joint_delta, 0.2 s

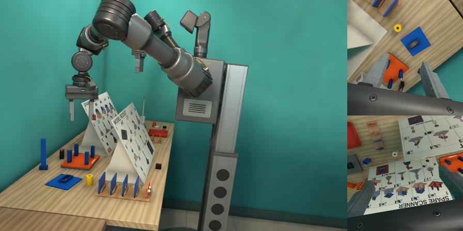R joints 136 27 -88 128 -81 46 -164, 354 -157 443, 0 0 -100, 0 100 0, 110. L joints 127 39 -127 114 -68 21 100, 485 303 279, 0 -1 -100, 87 49 0, 55. Torso joints 751. Base. Camera 120 1257 546, 2 -97 -23, -99 -4 10

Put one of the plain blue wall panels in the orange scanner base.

L489530486536509464418496 B500500500
